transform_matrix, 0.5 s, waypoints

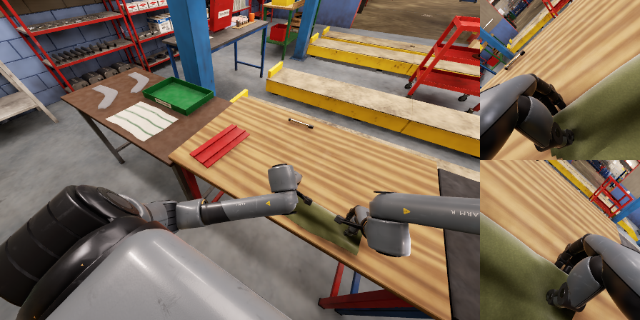R 494 -164 20, -1 0 -100, 100 -8 -1, 35, tips 17 21 124, 26 73 124, 6 72 125, -15 72 121. L 515 61 20, -2 0 -100, -100 9 2, 35, tips 17 -20 124, 26 -72 125, 6 -72 124, -13 -40 67. Base. Camera 115 40 621, 55 34 -76, 52 -85 0
right matrix: 0.082 0.997 -0.014 0.494 0.997 -0.082 0.005 -0.164 0.004 -0.014 -1.000 0.020; gripper: 0.035; thumb: 0.017 0.021 0.124; index: 0.026 0.073 0.124; middle: 0.006 0.072 0.125; ring: -0.015 0.072 0.121
left matrix: -0.085 -0.996 -0.017 0.515 -0.996 0.085 0.000 0.061 0.002 0.017 -1.000 0.020; gripper: 0.035; thumb: 0.017 -0.020 0.124; index: 0.026 -0.072 0.125; middle: 0.006 -0.072 0.124; ring: -0.013 -0.040 0.067
base: 0.000 0.000 0.000

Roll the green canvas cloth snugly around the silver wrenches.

right matrix: 0.082 0.997 -0.012 0.487 0.997 -0.082 0.004 -0.164 0.003 -0.012 -1.000 0.018; gripper: 0.021; thumb: 0.017 0.028 0.124; index: 0.026 0.066 0.124; middle: 0.006 0.062 0.125; ring: -0.014 0.062 0.121
left matrix: -0.086 -0.996 -0.015 0.507 -0.996 0.086 0.001 0.062 0.000 0.015 -1.000 0.019; gripper: 0.018; thumb: 0.017 -0.029 0.124; index: 0.025 -0.063 0.125; middle: 0.006 -0.063 0.125; ring: -0.013 -0.040 0.066
